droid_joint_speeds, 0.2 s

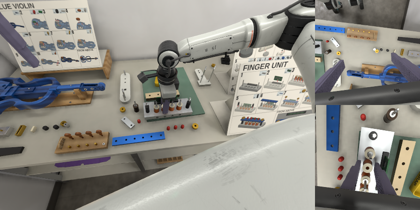R joints 100 41 -112 108 -88 73 -10, 431 -179 58, 0 0 -100, 97 -25 0, 37. L joints 112 37 -81 81 -75 115 -131, 483 219 346, 0 0 -100, 0 100 0, 128. Torso joints 398. Base. Head -22 53. Camera 139 -28 509, 56 -22 -80, -37 -93 0

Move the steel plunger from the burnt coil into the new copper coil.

[0.19, 0.05, 0.13, 0.06, 0.20, 0.21, -0.03, 0.71, 0.00, 0.00, 0.00, 0.00, 0.00, 0.00, 0.00, 0.00, 0.000, 0.000, 0.000, 0.00, 0.00, 0.00]
